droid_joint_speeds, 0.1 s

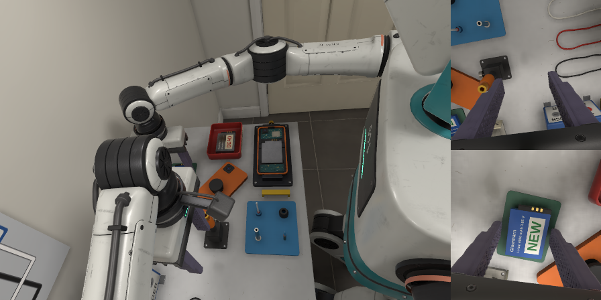R joints 89 -3 -82 46 83 -95 -62, 574 1 28, 0 0 -100, -94 -34 0, 70. L joints 102 47 -79 114 106 -105 84, 385 190 142, 0 0 -100, -24 97 0, 65. Torso joints 205. Base. Camera 206 285 601, 36 -53 -77, -92 -35 -18

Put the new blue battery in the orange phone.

[0.00, 0.00, 0.00, 0.00, 0.00, 0.00, 0.05, 0.76, 0.00, 0.00, 0.00, 0.00, 0.00, 0.00, 0.00, 0.50, 0.000, 0.000, 0.000, 0.00]
